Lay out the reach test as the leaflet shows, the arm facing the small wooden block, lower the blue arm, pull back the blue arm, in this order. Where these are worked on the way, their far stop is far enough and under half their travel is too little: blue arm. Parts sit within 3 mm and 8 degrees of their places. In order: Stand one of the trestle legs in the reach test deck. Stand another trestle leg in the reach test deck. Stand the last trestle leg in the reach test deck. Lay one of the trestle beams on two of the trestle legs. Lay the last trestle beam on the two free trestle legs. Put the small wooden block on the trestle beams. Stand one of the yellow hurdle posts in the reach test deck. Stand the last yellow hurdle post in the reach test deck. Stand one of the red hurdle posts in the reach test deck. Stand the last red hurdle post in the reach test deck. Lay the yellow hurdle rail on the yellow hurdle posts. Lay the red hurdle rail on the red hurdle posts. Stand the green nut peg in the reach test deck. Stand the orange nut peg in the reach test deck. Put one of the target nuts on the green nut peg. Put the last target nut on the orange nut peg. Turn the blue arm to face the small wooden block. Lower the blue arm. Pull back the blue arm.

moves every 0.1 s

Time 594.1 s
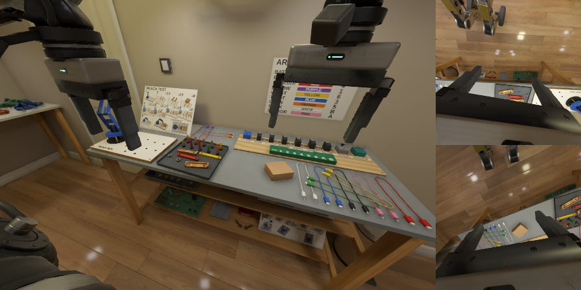C531 R539527313500600500412500547110e583493261 L450531313500600500412500547110e388502286 E528532

hold
R500498500 L500498500
R500492500e500492500 L500492500e500492500
R500488500e500487500 L500488500e500488500
R500490500e501489500 L500490500e500490501
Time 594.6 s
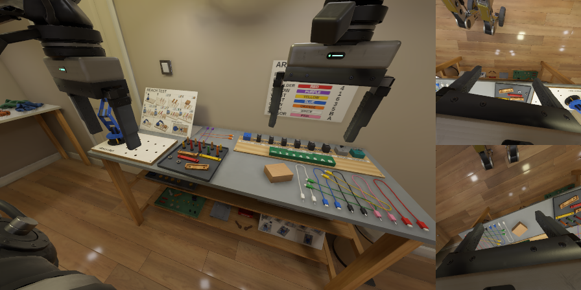C531 R539526313500600500412500547110e583494261 L450530313500600500412500547110e388502286 E528532

hold
hold
hold
hold
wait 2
R498499502501499500500
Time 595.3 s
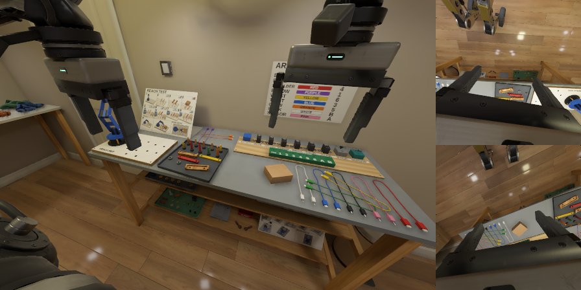C531 R539527313500600500412500547110e583493261 L450530313500600500412500547110e388502286 E528532

R496499505504497500500
R494499508506495499500
R491499510508494499500e497495498
R488498512510492499500e496493497
R486496515512489498500e495493498
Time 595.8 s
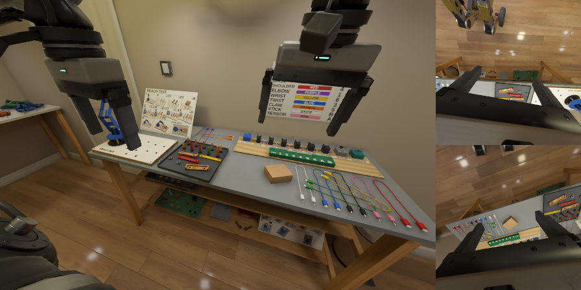C531 R534526318501599515407495536110e582492260 L450530313500600500412500547110e388502286 E528532

R483495518514487497500e494493498
R480493520517485497500e494492497
R477491521518483496500e493491497
R473488521520480495500e491490497
R470487521521478494500e492491496
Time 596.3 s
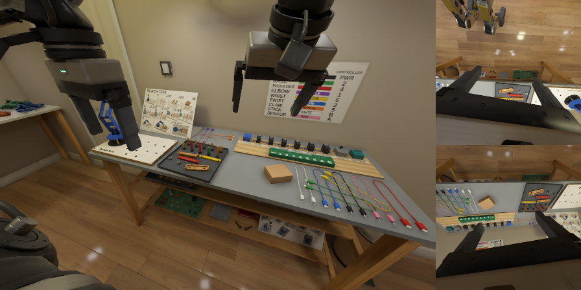C531 R523522328499590543400496506110e578487259 L450531313500600500412500547110e388502286 E528532

R470487520521478495500e494492496
R472489519520480497500e498494496
R476492518519483500500e502497496
R479495516518484503500e507500496
R481496513517484505500e509502496
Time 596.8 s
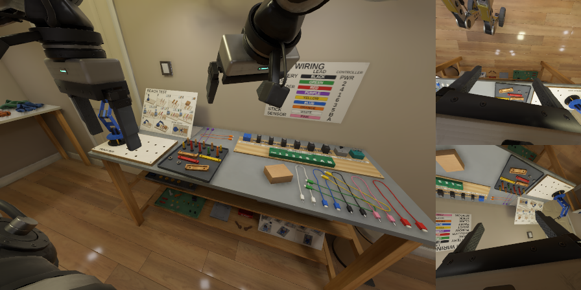C531 R507516339478566572405504468110e577484257 L450531313500600500412500547110e388502286 E528532

R480497509516483506500e510502496
R478497504515481505500e510502496
R477495500517479504500e511504497
R478490499522475501500e513508499
R479482499530471495500
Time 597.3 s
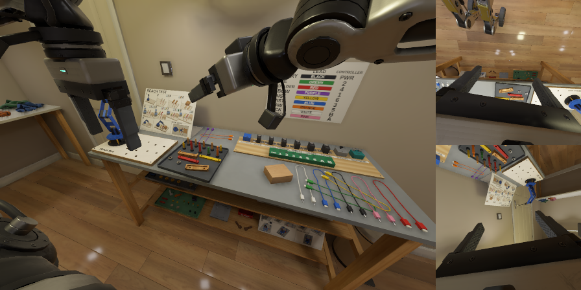C531 R495512341445538574426518436110e582487256 L450531313500600500412500547110e388502286 E528532

R482477497539469490500
R485478490545468487500
R489483482547469486500
R491491473548471485500
R494500465550472486500e517529504
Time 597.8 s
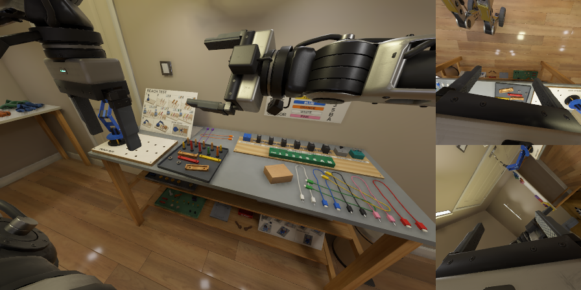C531 R489504333414504551472580447110e591499259 L450531313500600500412500547110e388502286 E528532

R497507460552472485500e513523502
R497509460556473482500
R496509464559475479500
R497510469560476477500e493488500
R501514474559476477500e490482499
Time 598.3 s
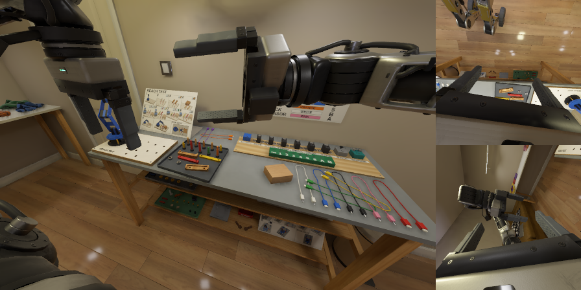C531 R487509312401513503512582556110e594503259 L450531313500600500412500547110e388502286 E528532

R507520479555475477500e490484499
R513525484550474477500e490486499
R519526490546473477500e490486499
R525526495541472477500e490487499
R529524499536472476500e490487498
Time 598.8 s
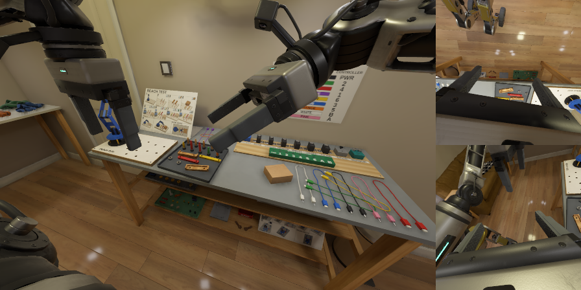C531 R498523306420559487487505599110e589495258 L450531313500600500412500547110e388502286 E528532

R533521503532473476500e490488498
R536517506527474477500e491489498
R537513507522475478500
R537508507519477478500
R536504508515479479500
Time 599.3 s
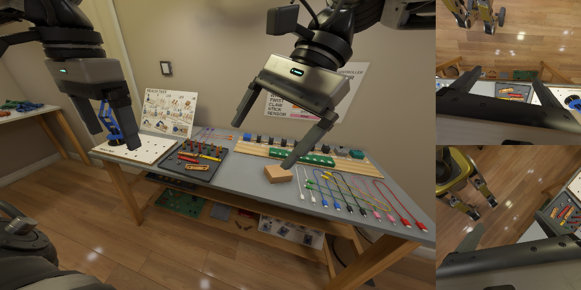C531 R517530309459591492439479577110e585489257 L450531313500600500412500547110e388502286 E528532

R534500508512481480500
R532498507509484482500
R529496505507486484500
R525495504505488486500
R521495504503491488500
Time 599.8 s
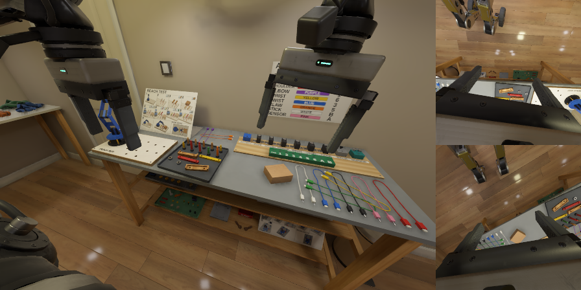C531 R533528312489599498416492554110e581485255 L450531313500600500412500547110e388502286 E528532

R517495503502493490500
R513496502502495492500
R509496501501496495500
R504498501500498497500
hold
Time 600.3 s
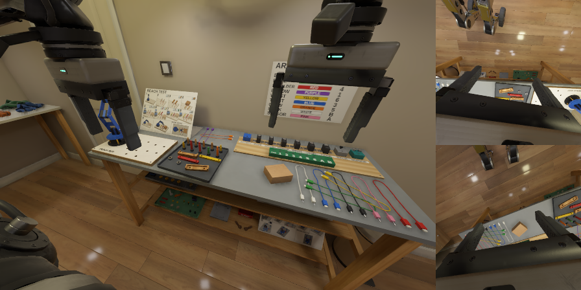C531 R539527313500600500412500547110e579484255 L450531313500600500412500547110e388502286 E528532

R500500500
hold
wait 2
B500500503
B500500509
B500500515
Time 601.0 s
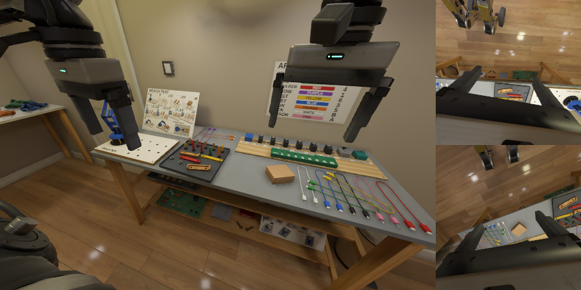C531 R539526313500600500412500547110e579484254 L450531313500600500412500547110e389502287 E528532

B500500520
B500500526
B500500531
R499500500 B500500537
L499500500 B500500542
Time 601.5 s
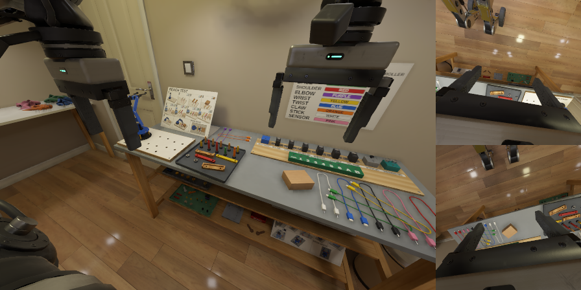C531 R539527313500600500412500547110e580484254 L450531313500600500412500547110e389502288 E528532

B500500547
B500500551
B500500556
L500500499 B500500560
B500500564
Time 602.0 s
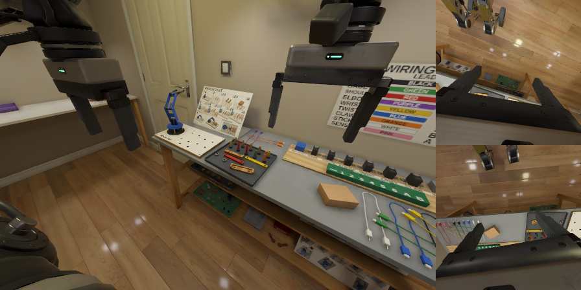C531 R538527313500600500412500547110e580484253 L450531313500600500412500547110e390502289 E528532

B500500568
B500500571
R499500500 B500500574
B500500577
B500500579
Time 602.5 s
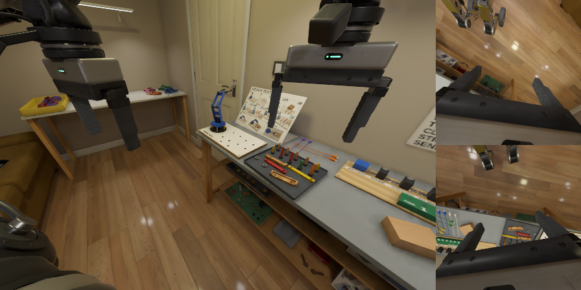C531 R538527313500600500412500547110e580484252 L450531313500600500412500547110e390502289 E528532

B500500581
B500500583
B500500584
L499500500 B500500584
B500500585
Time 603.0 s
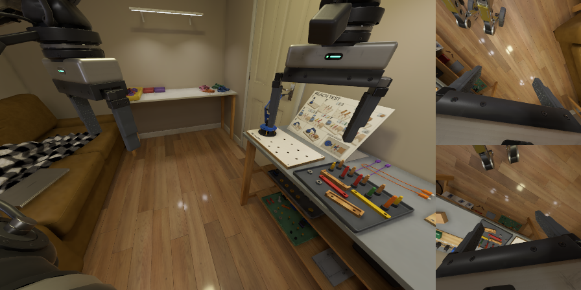C531 R538527313500600500412500547110e580484252 L449531313500600500412500547110e390502289 E528532

B500500585
R500500500 B500500584
B500500583
B500500583
B500500581
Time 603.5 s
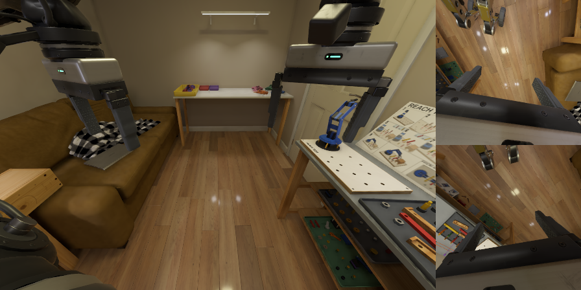C531 R538527313500600500412500547110e580484252 L449531313500600500412500547110e390503289 E528532

B500500579
B500500576
B500500574
B500500571
B500500568
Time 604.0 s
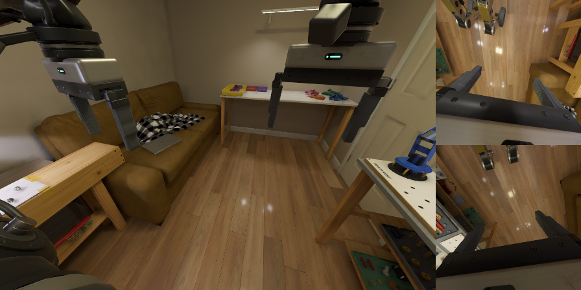C531 R538527313500600500412500547110e580484253 L449531313500600500412500547110e390503289 E528532

B500500564
L501500500 B500500559
B500500555
R501500500 B500500551
B500500546
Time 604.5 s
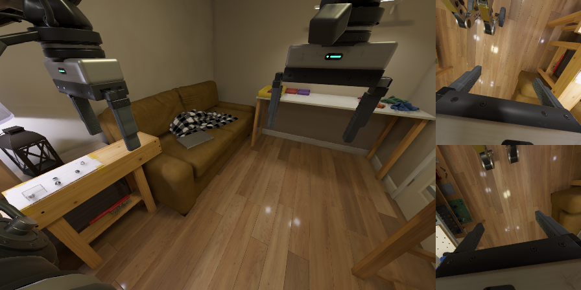C531 R538527313500600500412500547110e579484255 L450531313500600500412500547110e388502286 E528532

B500500541
B500500536
B500500531
B500500525
B500500520
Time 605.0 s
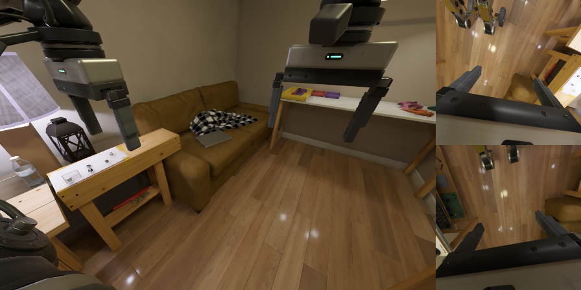C531 R538527313500600500412500547110e579484254 L450531313500600500412500547110e389502287 E528532

B500500514
R501500500 L501500501 B500500508
B501500501
B506500493
B515500483
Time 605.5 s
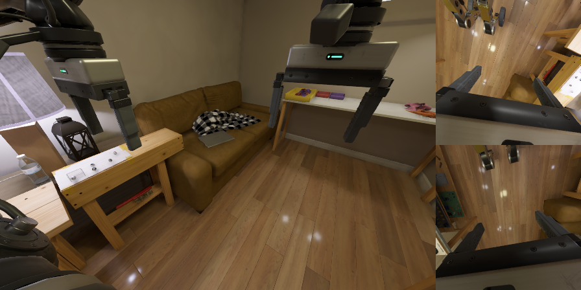C531 R539526313500600500412500547110e579484255 L450531313500600500412500547110e388502285 E528532

L501500501 B525499473
R502501501 B534499463
L502500501 B542498454
B549498446
B555497439
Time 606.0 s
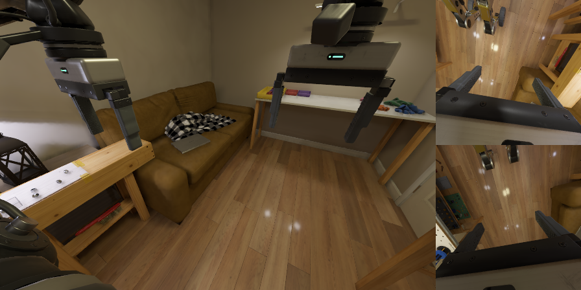C531 R539526313500600500412500547110e580484255 L450530313500600500412500547110e389502286 E528532

B560496433
B564496428
B566496425
R501500500 B568495424
L501500500 B568495424
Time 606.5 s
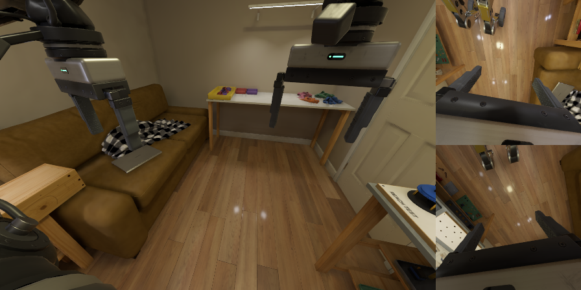C531 R539526313500600500412500547110e577484254 L450531313500600500412500547110e385501279 E528532

B567495425
B564495427
B561496432
B556497438
B549497445
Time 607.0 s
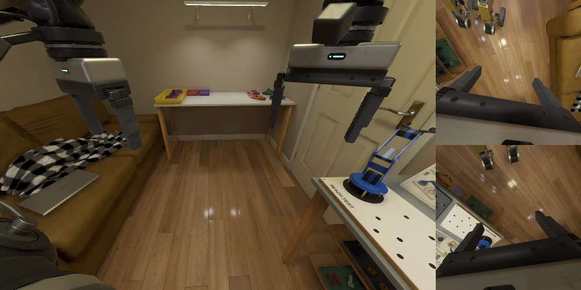C531 R539527313500600500412500547110e578484254 L450531313500600500412500547110e386501281 E528532

B542498452
L499499498 B534499461
B526499471
R498500499 B517500481
B508500491
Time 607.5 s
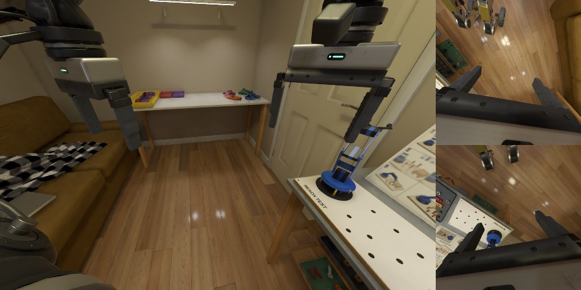C531 R539527313500600500412500547110e579484254 L450530313500600500412500547110e388501285 E528532

R498499500 L498500498
hold
L500500500
hold
hold
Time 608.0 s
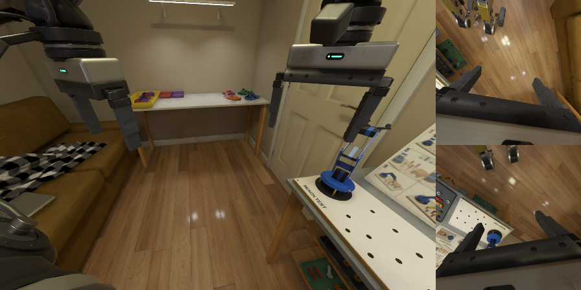C531 R539526313500600500412500547110e579484255 L450531313500600500412500547110e388502286 E528532

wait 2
E489501
E466504
E434507
E402510
E376513
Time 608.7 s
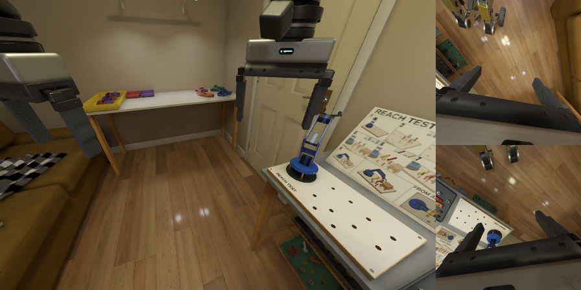C532 R519526320500600500403500526110e572483273 L432530300500600500403500526110e379501259 E515533

E357515
E348516
E349516
E361514
E383512
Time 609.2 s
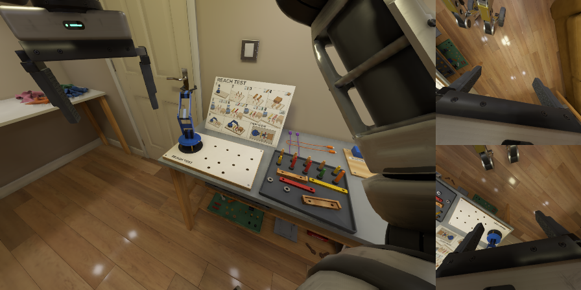C537 R450525309500600500414500449110e520482313 L403529233500600500414500449110e395500167 E470538

E412509
E447506
hold
hold
hold
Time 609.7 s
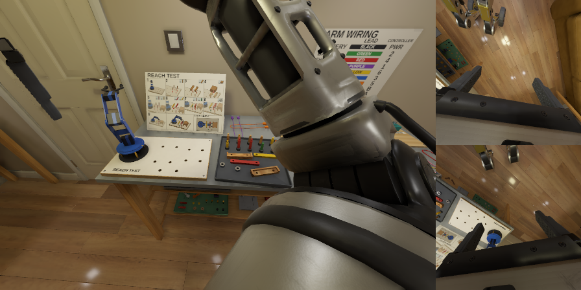C539 R428524291500600500433500425110e495481317 L408528204500600500433500425110e420499138 E452540

hold
hold
hold
R506505509500504500500
R513510518500507500500
R521515527500508500500
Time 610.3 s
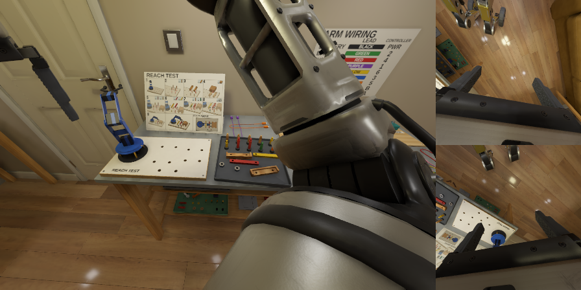C539 R432527296500600500429500430110e497482320 L408528204500600500434500425110e420499138 E452540

R526519533500509500500
R529522536500509500500e534507526
R530522538500509500487e536508524
R530521537500508500500e535511523
R530521537500508500487e534513520
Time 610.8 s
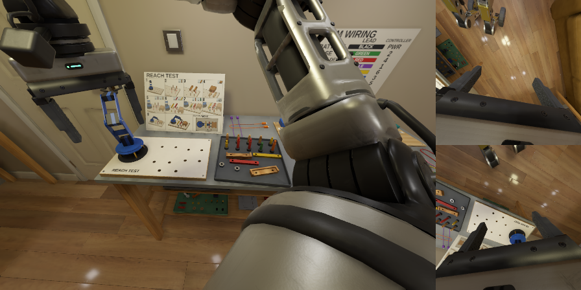C539 R448539316500600500418500443084e516487334 L408528204500600500434500425110e420499138 E452540

R531520537500509499500
R532520537500509499486
R530522538500508500500
R528524539500508500487e532518511
R528524538500509499500e530517508
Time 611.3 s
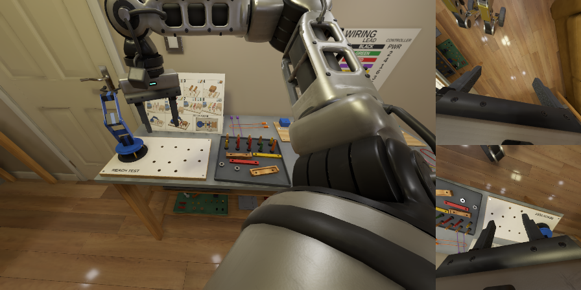C539 R464551337500600500410500457057e535496343 L408528204500600500434500425110e420499138 E452540

R528522536501509500486e529517506
R529522537501509500500e529517504
R529521538500508500489
R529522538500508500500
R529523537501509499500
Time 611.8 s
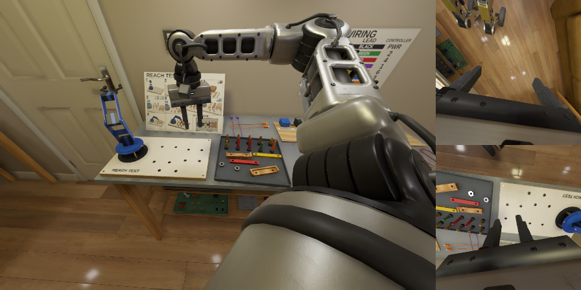C539 R480563357500600500404500472032e550507345 L408528204500600500434500425110e420499138 E452540

R529523535501509499500
R530523534500509500500
R530524536500508500500
R530525538500508500500
R529525538501509500500
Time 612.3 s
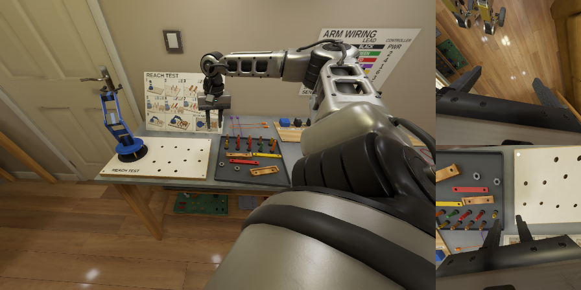C539 R497577377500600499401500489032e560516345 L408528204500600500434500425110e420499138 E452540

R528524537501509500500
R526522534501508500500e503513501
R523521531500508500500e501512501
R518519525500507500500
R512516518501506500500
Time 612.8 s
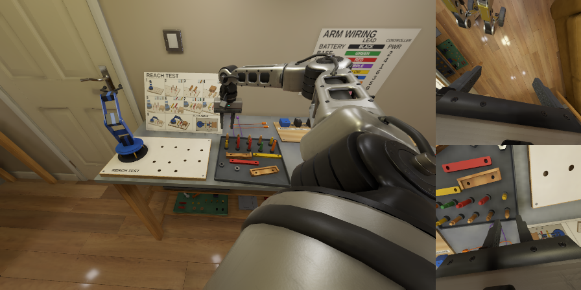C539 R509588394500600500400500503032e561522345 L408528204500600500434500425110e420499138 E452540

R506512509
R502507502
R500503500
hold
hold
hold
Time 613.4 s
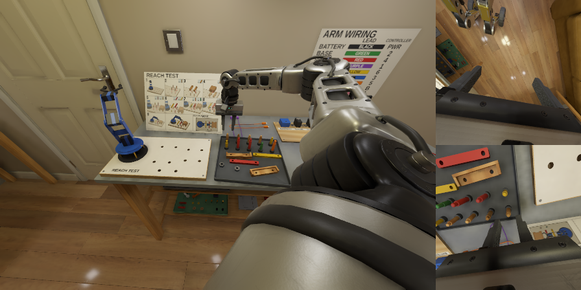C539 R510591395500600500400500505032e561523345 L408528204500600500434500425110e420499138 E452540

R500508500
R501516499
R500522499
R500524499
R499521499
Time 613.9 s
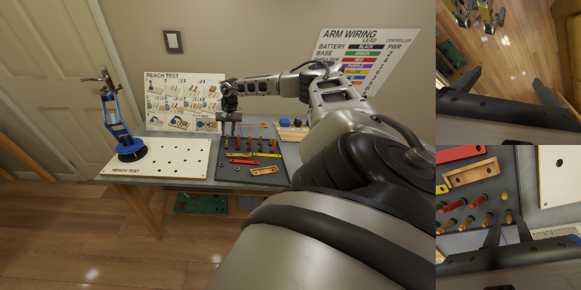C539 R510598395500600500400500505032e560525346 L408528204500600500434500425110e420499138 E452540

R499516499
R500509500
hold
hold
R500499500500500500468
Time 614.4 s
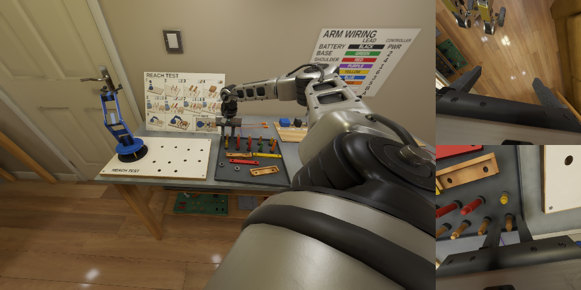C539 R510604394500600500400500505032e559527346 L408528204500600500434500425110e420499138 E452540

R499500500
hold
hold
hold
hold
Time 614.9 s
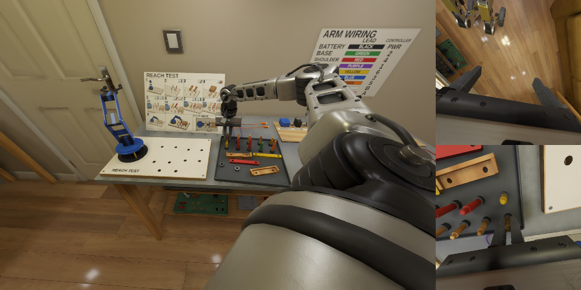C539 R510604394500600500400500505010e559526346 L408528204500600500434500425110e420499138 E452540

hold
hold
R499496500
R500492500
R500487500
R499485498
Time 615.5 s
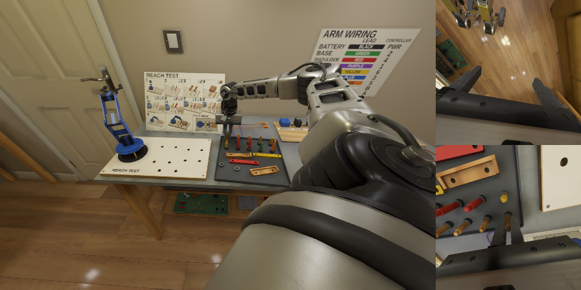C539 R510602395500600500400500505010e560526346 L408528204500600500434500425110e420499138 E452540

R488484491
R477485483
R467487476e489490503
R461489471
R459492469
